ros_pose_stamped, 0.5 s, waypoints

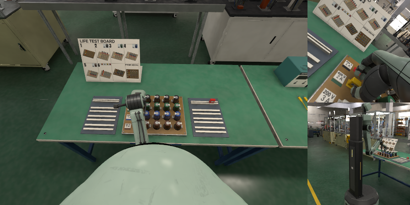R 576 102 62, 4 1 -100, 100 0 4, 31, tips 20 31 149, 30 81 150, 8 81 150, -13 48 80. Base. Head 0 55. Camera 102 0 769, 57 0 -82, 0 -100 0
pose: {position: {x: 0.5763, y: 0.1022, z: 0.0621}, orientation: {x: 0.708, y: 0.706, z: 0.018, w: 0.012}}
gripper: {position: 0.0315}
thumb: {thumb_x: 0.0196, thumb_y: 0.0306, thumb_z: 0.1485}
index: {index_x: 0.0304, index_y: 0.0812, index_z: 0.1501}
middle: {middle_x: 0.0080, middle_y: 0.0812, middle_z: 0.1502}
ring: {ring_x: -0.0134, ring_y: 0.0480, ring_z: 0.0798}
base: {forward: 0.0000, left: 0.0000, turn_left: 0.000}
head: {pan: 0.000, tilt: 0.960}

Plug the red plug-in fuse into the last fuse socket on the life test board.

pose: {position: {x: 0.5802, y: 0.0618, z: 0.1132}, orientation: {x: 0.708, y: 0.706, z: 0.017, w: 0.011}}
gripper: {position: 0.0314}
thumb: {thumb_x: 0.0198, thumb_y: 0.0304, thumb_z: 0.1485}
index: {index_x: 0.0303, index_y: 0.0811, index_z: 0.1501}
middle: {middle_x: 0.0080, middle_y: 0.0810, middle_z: 0.1501}
ring: {ring_x: -0.0134, ring_y: 0.0480, ring_z: 0.0799}
